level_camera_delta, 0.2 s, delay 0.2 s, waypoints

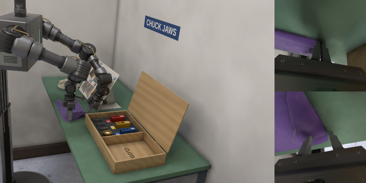R -349 857 1667, 0 100 0, 42 0 -91, 50. L -251 863 1738, -47 86 -17, 42 5 -91, 4. Base. Camera 880, 4 35 93, 99 -12 0

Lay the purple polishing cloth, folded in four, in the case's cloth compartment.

R500510500500500500500 L500501500500500500501 B500500500
